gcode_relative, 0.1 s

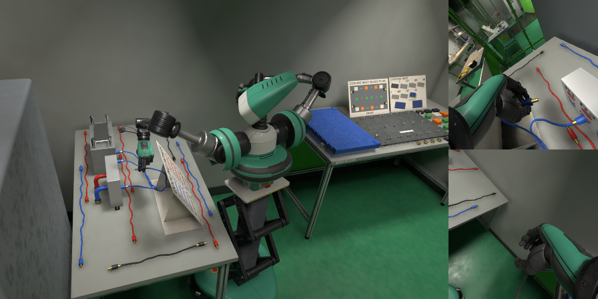R 415 -202 1204, 0 0 -100, 100 0 0, 28, tips 15 25 124, 21 68 125, 4 68 126, -12 69 122, -28 71 109. L 299 486 1060, -3 11 -99, 96 -27 -6, 14, tips 16 -32 124, 24 -59 125, 6 -61 125, -10 -43 56, -22 -42 51. Base. Camera -980 947 2093, 66 -50 -56, -56 -83 8

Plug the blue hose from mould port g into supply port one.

T1 G91 G1 X0.0 Y0.0 Z0.0 A0.0 B0.0 C0.0 S27.7
T2 G91 G1 X-0.1 Y-0.9 Z-24.4 A0.0 B0.0 C0.0 S0.0
